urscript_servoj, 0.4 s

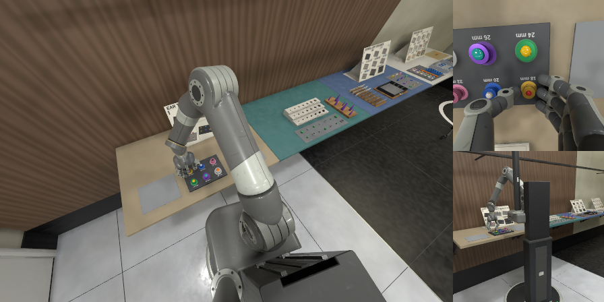R joints -12 44 20 112 -39 33 -49, 496 237 44, 1 0 -100, -8 100 0, 32, tips 0 -29 176, 30 26 178, 0 27 178, -30 27 178. Torso joints 863. Base. Camera 9 137 871, 55 -16 -82, -28 -96 0
servoj([-0.2024, 0.7745, 0.3543, 1.9568, -0.6875, 0.5795, -0.8588])
rq_move(202)
set_thumb([0.000, -0.029, 0.176])
set_index([0.030, 0.026, 0.178])
set_middle([0.000, 0.027, 0.178])
set_ring([-0.030, 0.027, 0.178])
set_torso([0.863])
set_base([0.000, 0.000, 0.0000])

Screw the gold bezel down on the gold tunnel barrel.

servoj([-0.0667, 0.8219, 0.5213, 1.9527, -0.9236, 0.6628, -1.5977])
rq_move(211)
set_thumb([0.000, -0.025, 0.176])
set_index([0.030, 0.021, 0.178])
set_middle([0.000, 0.021, 0.178])
set_ring([-0.030, 0.022, 0.178])
